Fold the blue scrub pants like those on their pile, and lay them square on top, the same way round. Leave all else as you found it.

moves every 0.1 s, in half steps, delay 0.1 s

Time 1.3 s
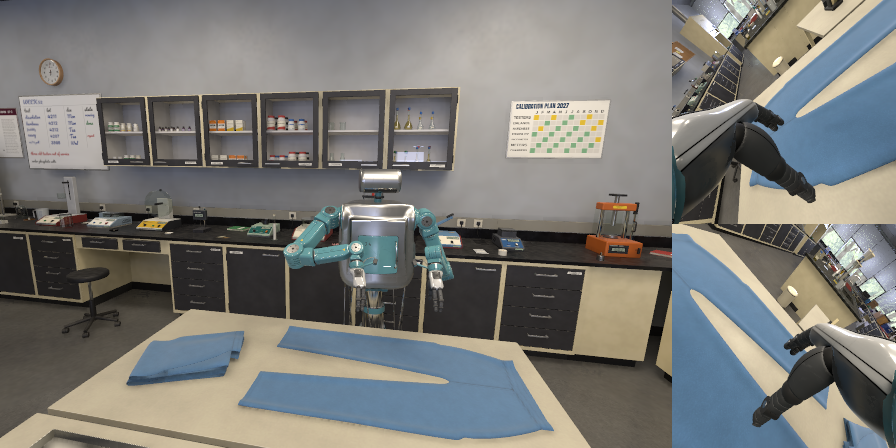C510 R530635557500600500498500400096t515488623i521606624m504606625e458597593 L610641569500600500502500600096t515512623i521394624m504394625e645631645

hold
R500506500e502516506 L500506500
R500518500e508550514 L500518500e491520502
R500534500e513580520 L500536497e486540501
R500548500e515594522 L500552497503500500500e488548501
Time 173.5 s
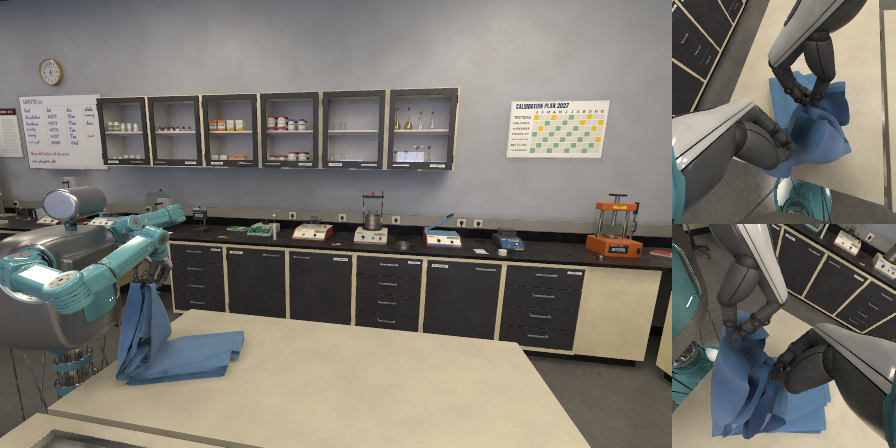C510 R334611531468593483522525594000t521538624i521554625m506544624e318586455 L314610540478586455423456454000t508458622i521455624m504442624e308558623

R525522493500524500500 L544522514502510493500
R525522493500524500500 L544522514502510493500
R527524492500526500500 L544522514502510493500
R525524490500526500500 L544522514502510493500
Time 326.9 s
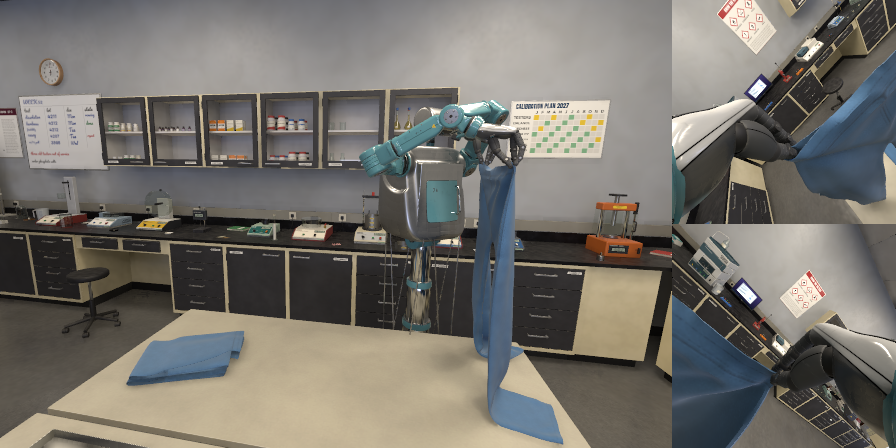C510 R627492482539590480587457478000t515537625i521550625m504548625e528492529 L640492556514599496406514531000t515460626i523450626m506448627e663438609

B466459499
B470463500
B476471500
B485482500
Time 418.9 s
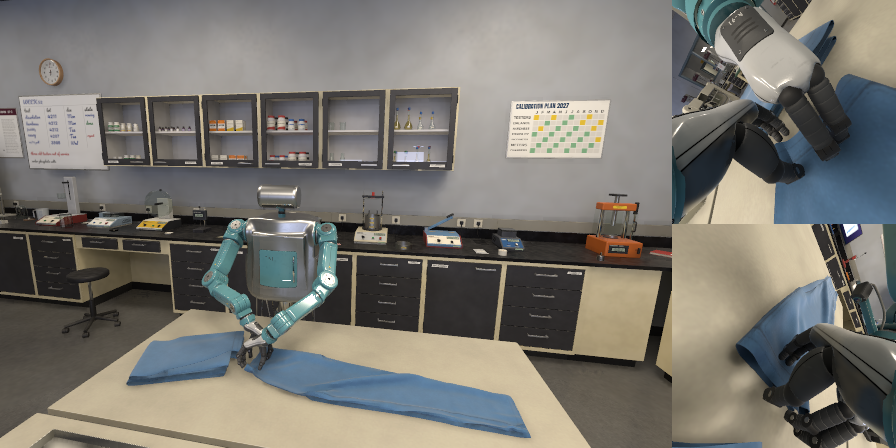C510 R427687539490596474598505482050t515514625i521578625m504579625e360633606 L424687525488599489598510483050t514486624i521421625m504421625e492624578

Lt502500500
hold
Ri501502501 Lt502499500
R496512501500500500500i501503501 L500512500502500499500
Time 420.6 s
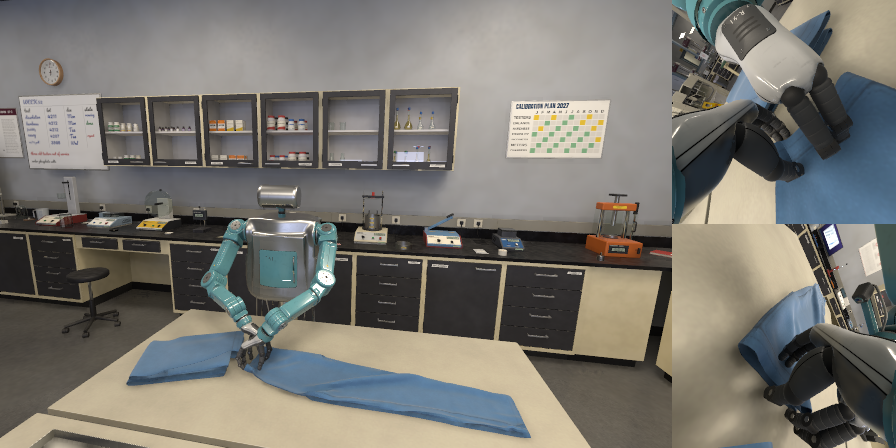C510 R427688539500596471598494483044t515517625i521577625m504575625e358635609 L424688524499599487598498483044t514484625i521425625m504425625e490622577

R502506499501500502500t500505500m500495500 L504506499t501494500i500505500m500505500
R502506499t500505500i500495500m500495500 L506508498t501494500i500505500m500505500
R502506499t500505500i500495500m500495500 L507508499502500503500t501494500i500505500m500505500
R503508498501500504500t500505500m500495500 L507508499t501493500i500505500m500505500
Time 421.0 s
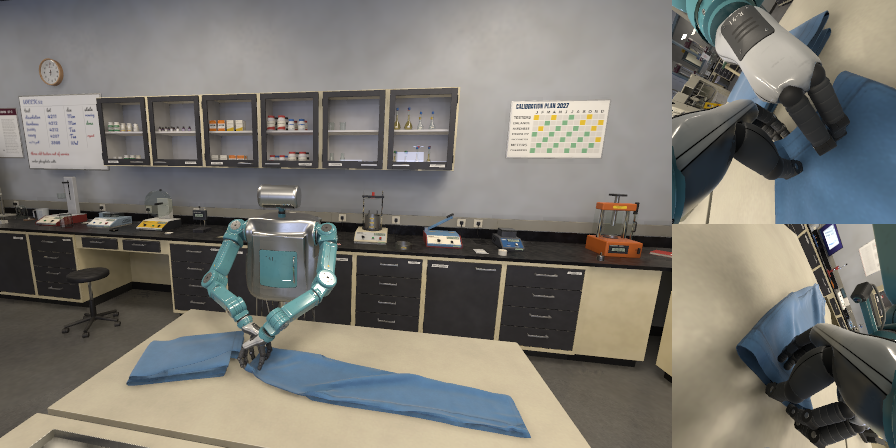C510 R428688539500596472598494483034t515522625i521573625m504570625e358635608 L425688524499599486599499483034t514480625i521430626m504430625e491623577

R503508498t500505500i500495500m500495500 L507508499t501493499i500506500m500505500
R502508499t500506500i500495500m500495500 L507508499502500503500t501492500i500506500m500506500
R502508499t500506500m500495500 L507508499t501492500i500506500m500506500
R504508499t500506499i501496500m500494499 L508508501t501493500i500506500m500506500
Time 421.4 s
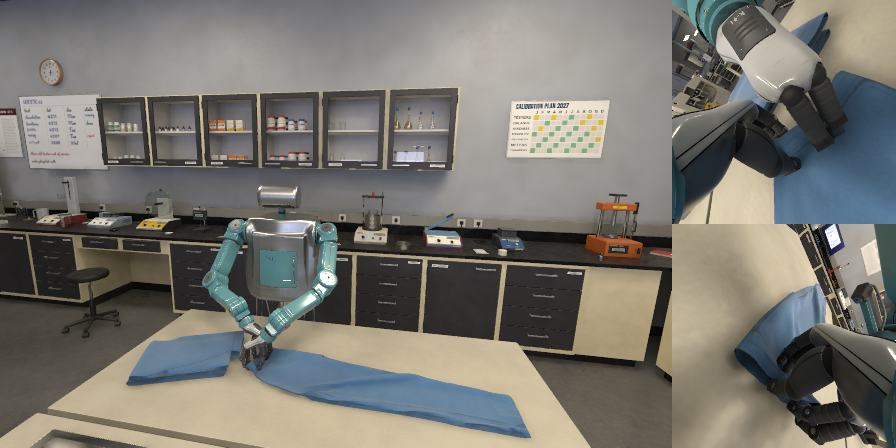C510 R429688538500596472598495483023t515528625i521568625m504563626e360635608 L426688524497599487599501483022t514474625i521437626m504437626e492623577

R504508499502500506500t500506499i501495500m500494499 L510510500501502504500t501492499i500507499m500506499
R504508499502500509500t501507499m500494499 L510510500501502507500t501491499i500507499m500506499
R504508499502500509500i500496500m500495500 L510510500502500509500t501497499i500507499m500506499
R504510499503500508500i500495500m500496500 L507510499503500508500i500506500m500505500
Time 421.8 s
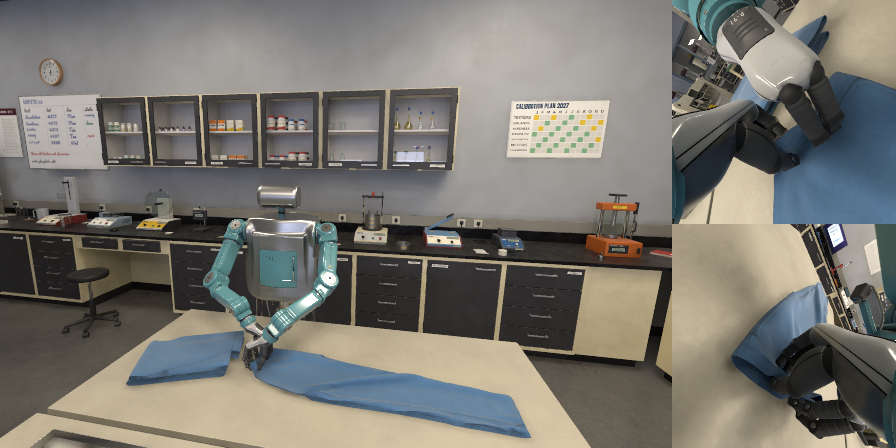C510 R430687538497596472598498483013t514533625i521564625m504557625e362634606 L428687524493599487598504482011t514469625i521442626m504443625e494624578

R504510499503500508500t500505500m500496500 L509510498502500506500i500507500m500506500
R504510499502500509500t500505500i500496500m500495500 L512510499502500506500i500508499m500506500
R504510499502500509500t500506500i500496500m500495500 L514510499502500506500i500505499m500507499
R504510499503500508500t501507499i500496500m500495500 L513512500502500506500t501498500i499505499m500503499
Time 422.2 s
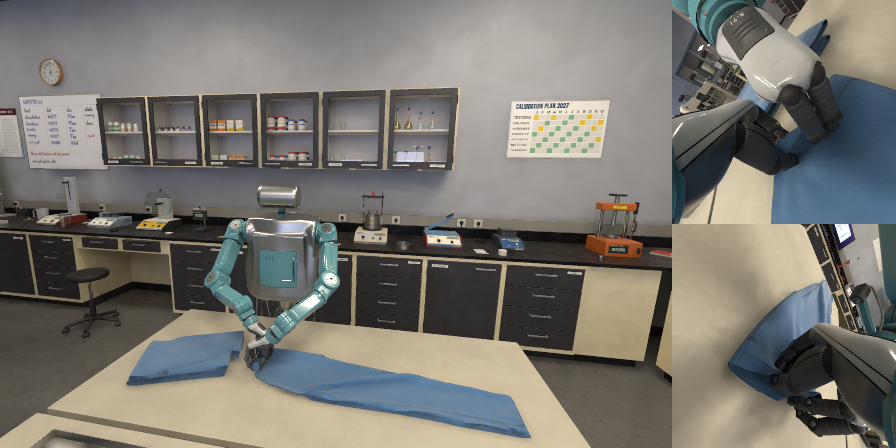C510 R432687538493596473598503483006t514535625i521559625m504552625e364633605 L428687524488599489598510482008t514470624i522446627m504447627e495625578

Rt501503499i500496500m500495500 L510512500t502487497i498512496m500505497
Ri500496501 Lt503476492i497519492m501508495
Ri500496500 Lt505470488i497524489m501512493
Ri501495500 Lt505470488
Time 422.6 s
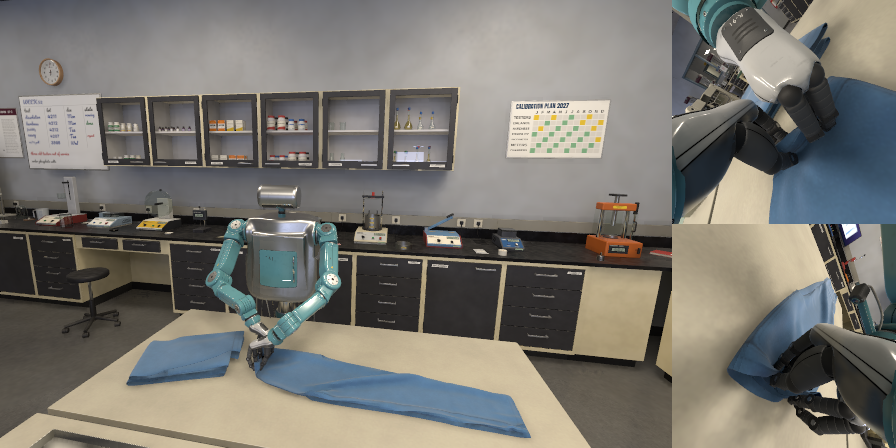C510 R433687538491596473598505483003t514534625i521554626m504549626e365633604 L429687524486598489598512482003t514468624i523450625m505448626e496625579

Ri501493499
Rt501510497i500495498m500496498
Rt502522493i499489495m501492496 Lm500512494
Rt504532487i498484492m501489494 Lt505471488i496522489
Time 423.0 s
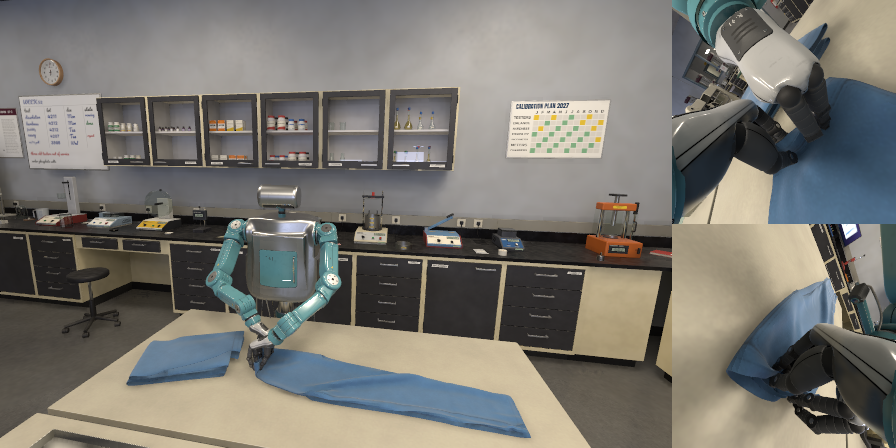C510 R433687538491596473598505483000t514534625i521550625m504548626e365633604 L429687524486598489598512482003t514467624i522449626m505448626e496625579

R496510501t504534485i498483491m501489493
Rt504534485
hold
hold
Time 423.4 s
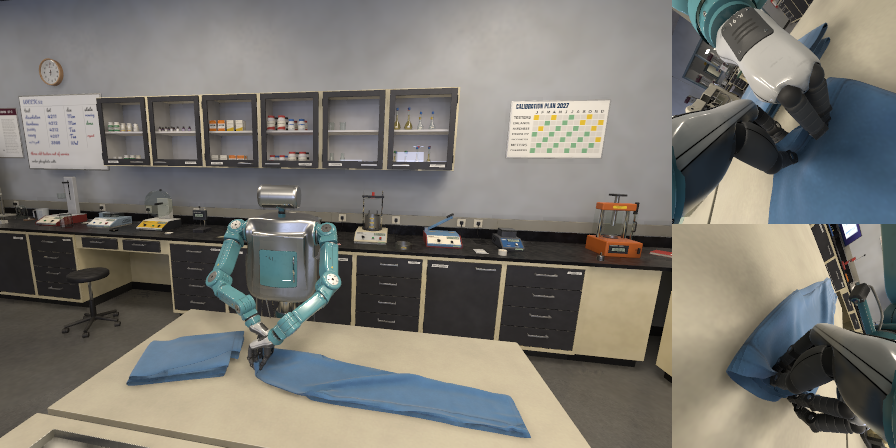C510 R433687538491596473598505483000t515536625i521550625m507549626e365633604 L429687524486598489598512482003t514467624i523449626m508449626e496625579

R496508501t503525490i499489495m498492495
R494502502t501502498i500512501m498510500
R494498502t500479500i500529501m498531501
R496496501500500500500t500472500i500531500m498530500
R497494500t500473500i499528499m499522499
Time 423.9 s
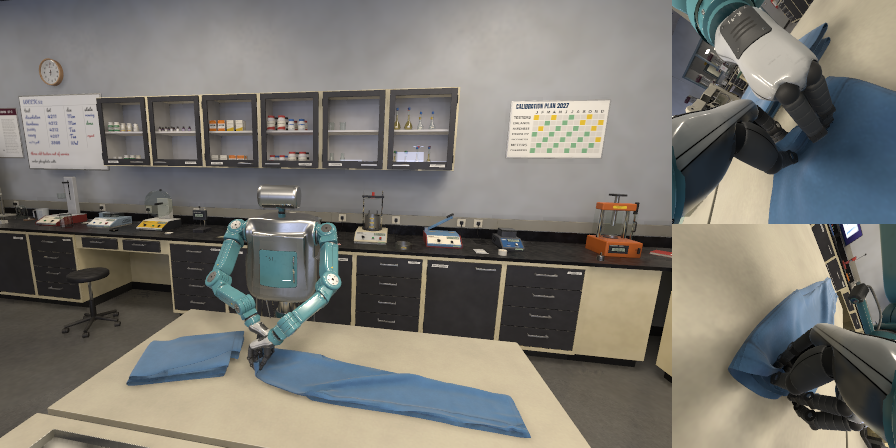C510 R432687538490596474598505483009t515535624i522558626m505559627e365633604 L429687524486598489598512482003t514467624i523450626m508448626e496625579

R497494500t500487499i499521497m499511498
R494494499500502497500i499511498m500504499
R492494499i500501500
R492496499i500495501
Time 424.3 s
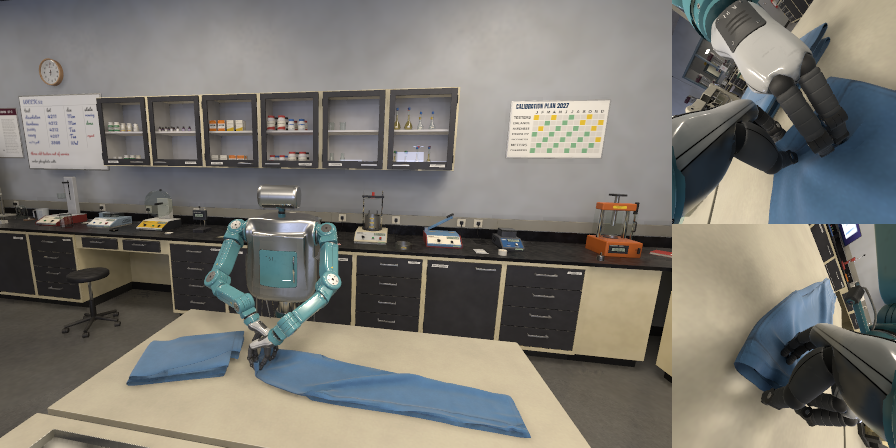C510 R431685538491596473598504482061t515510624i521589624m504583626e363633605 L429687524486598489598512482002t514467624i523450626m508448626e496625579

R493496501
R493498501
R490498500
R490498500500498497500
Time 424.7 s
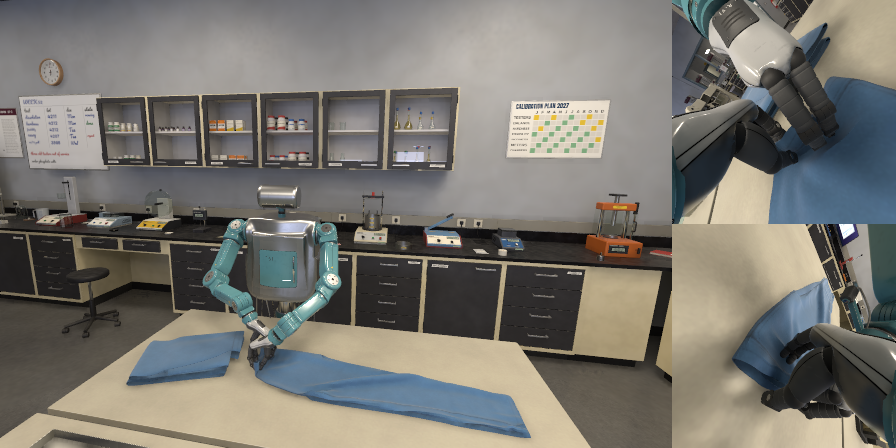C510 R429684539491596473598504482059t515510624i521584625m504583626e361633605 L429687524486598489598512482002t514467624i523450626m508448626e496625579

R490498500
R493498501
R494498499
R494496499 L504508499
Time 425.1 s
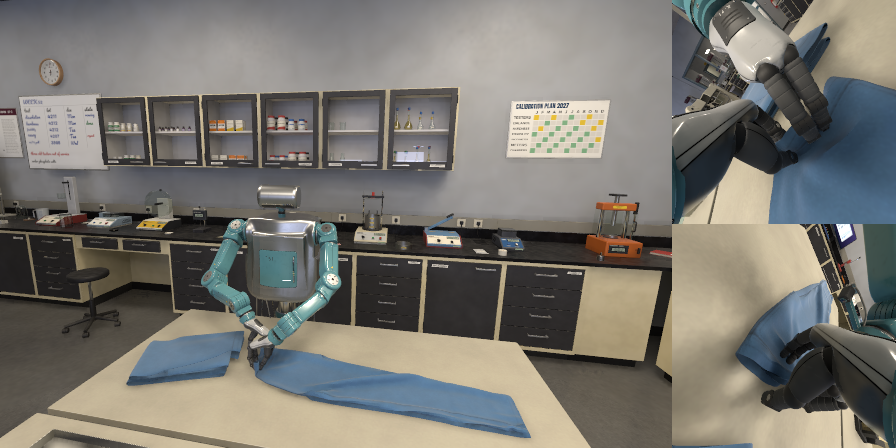C510 R428684539493596473598503483059t515510624i521584625m504583626e359633606 L429687524486598489598512482002t514467624i523450626m508448626e496625579

R497496500499500498500 L504502499
R499494498 L504496499500500497500
R500494500 L504492499
R500492500 L503486500500500497500
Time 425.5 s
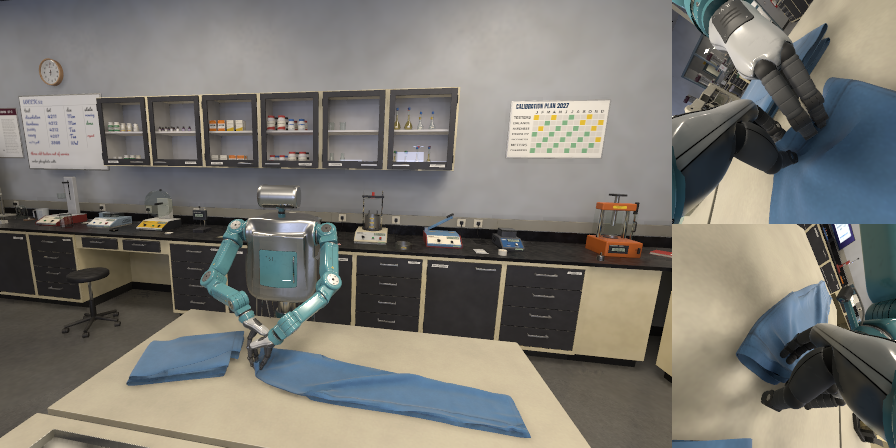C510 R427682539493596473599502483059t515510624i521584625m504583626e358633606 L430687523487599489598511482002t514467624i523450626m508448626e497625578

R500492500 L502482499499500496500e513488494
R502490499 L502480499t504470488e514486492
R503488500502500499500 L503478500500500497500
R504486499 L500476500499500496500
